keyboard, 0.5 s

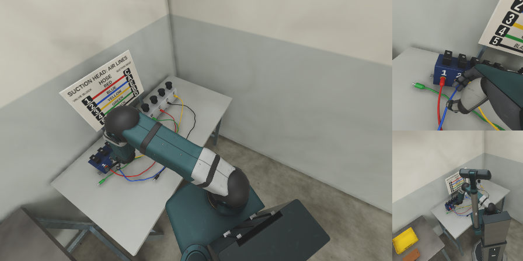R -463 833 326, -28 92 -26, -62 4 78, 34, tips 15 22 124, 24 72 125, 7 71 125. Base. Head -27 56. Camera 935, 0 82 57, 100 0 0

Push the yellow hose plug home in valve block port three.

> a41 f14 s27 i12 q15 j3 x1
